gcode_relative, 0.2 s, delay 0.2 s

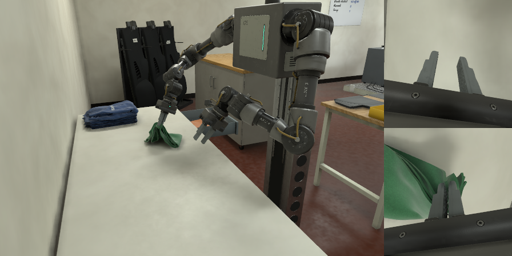R 480 -330 935, 45 16 -88, 84 25 48, 4. L 411 83 999, 58 -13 -81, -82 -7 -57, 32. Base. Camera 787 1028 1446, -32 -88 -36, -94 35 -2

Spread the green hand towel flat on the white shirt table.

T1 G91 G1 X11.4 Y8.1 Z22.5 A1.6 B-5.3 C2.4 S0.0
